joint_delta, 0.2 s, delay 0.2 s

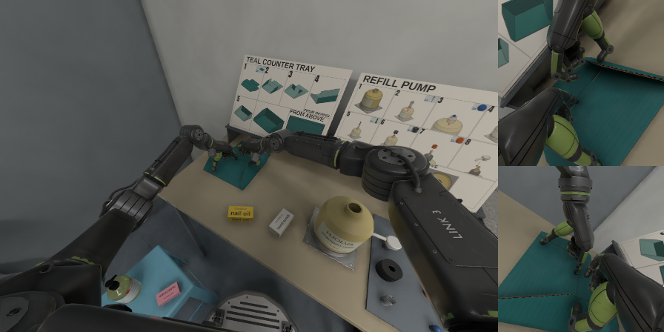R joints 86 6 -108 56 105 -24 -11, 624 92 844, 13 16 -98, 57 80 21, 30, tips 16 16 107, 16 78 107, 6 44 75, -10 41 66, -21 39 60. L joints 51 26 -34 66 60 -69 -29, 623 191 812, 2 0 -100, -71 70 -1, 73, tips 15 14 122, 15 -105 124, 6 -43 74, -10 -40 67, -21 -39 60. Torso joints 368. Base. Head 8 45. Camera 101 12 1339, 70 10 -71, 14 -99 0

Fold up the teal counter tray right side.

R500505507500506485488497t500500499i500495500m499499500r500500500l500500500 L488497499492500511496485t508478505i500514503m500500500l500500500 B500500500 E499500
